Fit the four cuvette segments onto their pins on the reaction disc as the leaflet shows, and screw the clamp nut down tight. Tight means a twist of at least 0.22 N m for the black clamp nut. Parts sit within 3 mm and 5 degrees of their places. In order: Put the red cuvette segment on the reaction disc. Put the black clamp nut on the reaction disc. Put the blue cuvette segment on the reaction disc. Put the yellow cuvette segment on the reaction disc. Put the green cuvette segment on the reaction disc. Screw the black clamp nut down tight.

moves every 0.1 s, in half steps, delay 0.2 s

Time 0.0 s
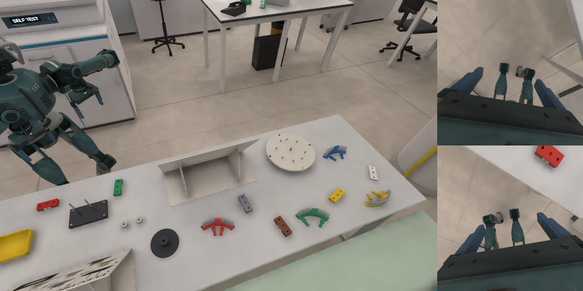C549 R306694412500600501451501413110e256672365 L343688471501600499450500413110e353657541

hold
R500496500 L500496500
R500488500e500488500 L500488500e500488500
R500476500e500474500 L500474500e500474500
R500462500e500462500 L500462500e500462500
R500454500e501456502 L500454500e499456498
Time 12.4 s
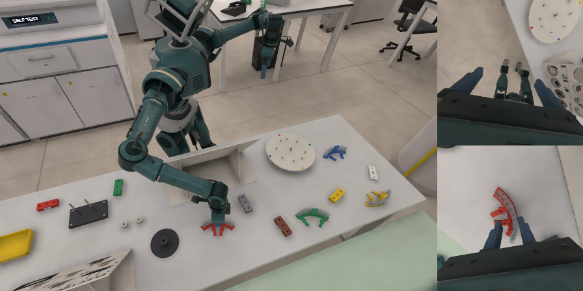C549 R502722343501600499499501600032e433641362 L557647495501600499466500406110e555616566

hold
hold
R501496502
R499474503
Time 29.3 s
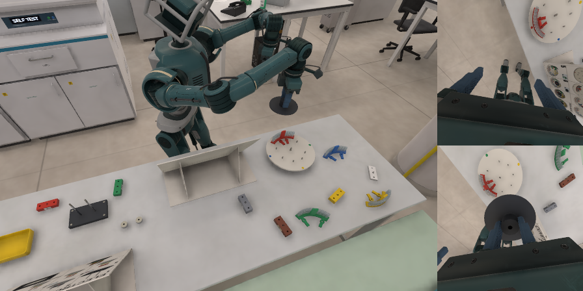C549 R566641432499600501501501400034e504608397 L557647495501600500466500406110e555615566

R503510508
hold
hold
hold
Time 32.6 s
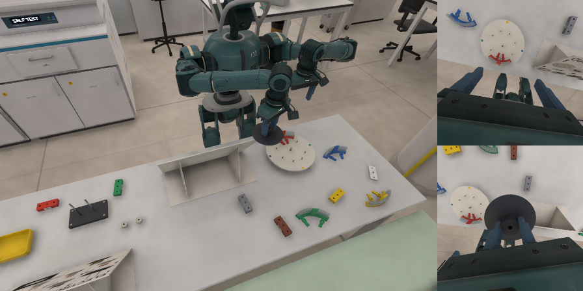C549 R545645394500600502424501436034e476610418 L580647437500600499405500467110e635615484

B490527447
B489531440
B488533433
B488536428
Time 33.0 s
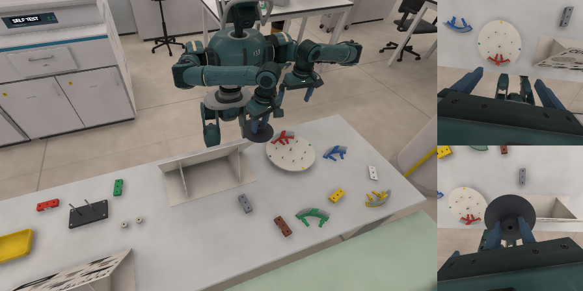C549 R536645398501600502416501446034e471610430 L577647436500600499402500480110e637615475

B487537425
B487539423
B486539421
B486540421
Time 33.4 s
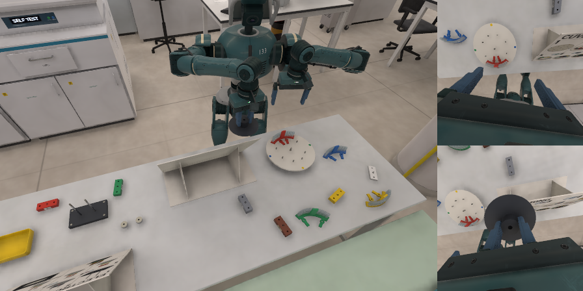C549 R523644406501600501407501464034e466610450 L571647435500600499400500500110e637615461

B487539423
B487537426
B488535430
B489532435
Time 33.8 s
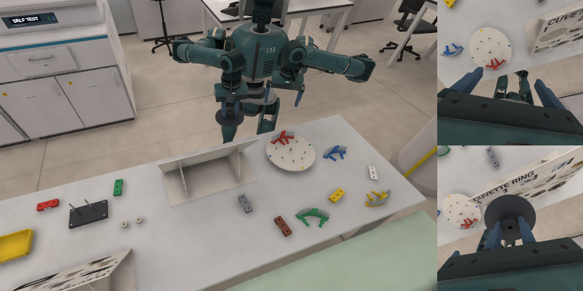C549 R511644418501600501401501487034e466610474 L564647435500600499403500523110e635615445

B490529441
B490525448
B491521457
B493517466
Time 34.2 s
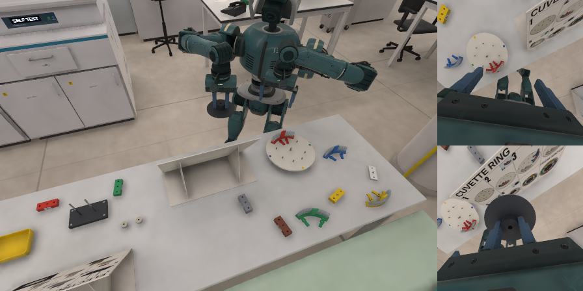C549 R503644429501600501400501506034e470610493 L558647436499600499409500542110e630615432

B496512476
B498507485
hold
hold
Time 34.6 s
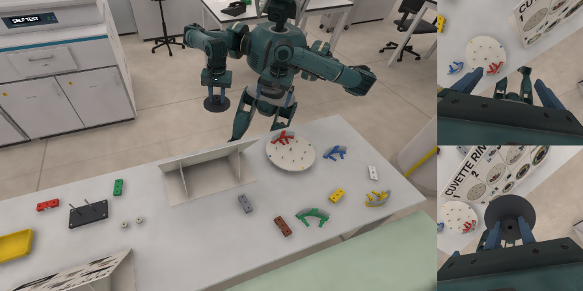C549 R500644437501600501401501517034e473610504 L556647437499600499414500551110e626615425

hold
hold
L521514492500482500460e529492505
L545530482500464500460e559496508
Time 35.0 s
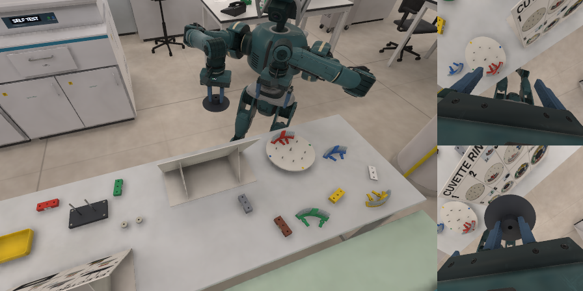C549 R499644437501600501402501518034e474610505 L555647437499600499415500552110e625615425

L571546475500446500460e583514510
L586558472500434500460e594532512
L594564473500428500460e601540520
L594564473500426500460e602540528
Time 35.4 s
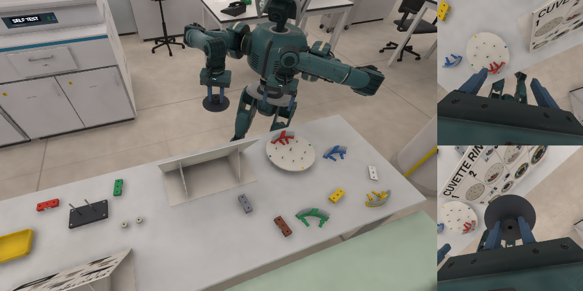C549 R499644437501600501402501518034e474610505 L563652434500600499405500531088e636616426

L595564472500426500464
L595562472500426500500
L596562476500426500500
L598564484502426499500
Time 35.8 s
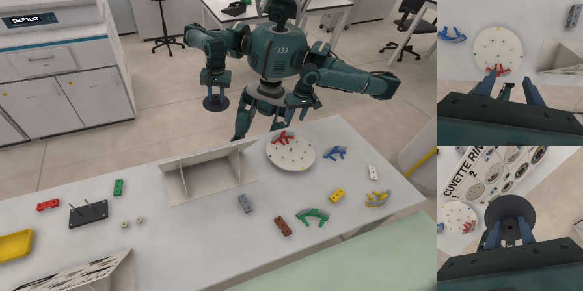C549 R499644437501600501402501518034e474610505 L584666428500600499403499477052e658625432

L599566493502428499500
L600568499499428498500
L599566507499426498500
L597564515500426500500
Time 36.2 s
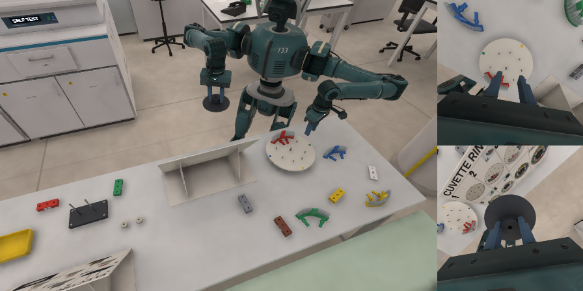C549 R499644437501600501402501518034e474610505 L605680425500600500428500430034e676634445

L593564525500428500500
L590564531499428498500
L589562537499430498500e539514605
L588562540500434500500
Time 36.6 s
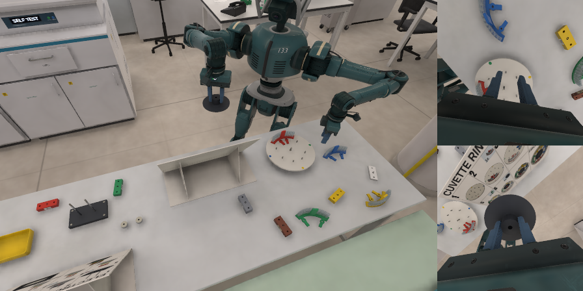C549 R499644437501600501402501518034e474610505 L625694428500600500475500403034e690639465

L586564541500450500500
L583564538502466499500
L565554528500482500500e505500565
L546540517
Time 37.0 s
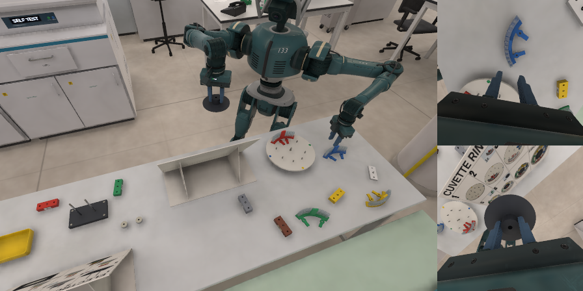C549 R499644437501600501402501518034e474610505 L644708436501600500521500402034e697641487

L523522507
hold
hold
hold
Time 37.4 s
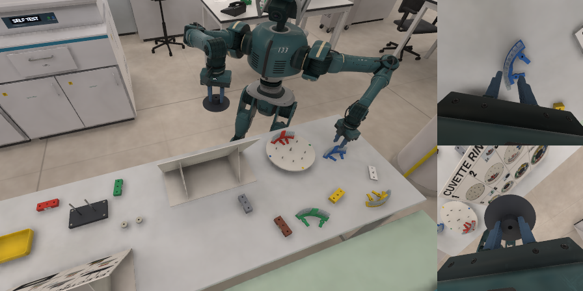C549 R499644437501600501402501518034e473610505 L654716441501600500529500404034e698640497

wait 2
L504514502
L505528504500498500500
L505534504
L504528502
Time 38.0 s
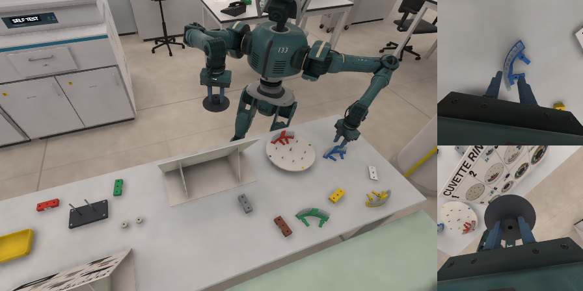C549 R499644437501600501402501518034e473610505 L654717441501600500528500404034e698640497

L503518501
hold
L500500500
L500498500500500500466
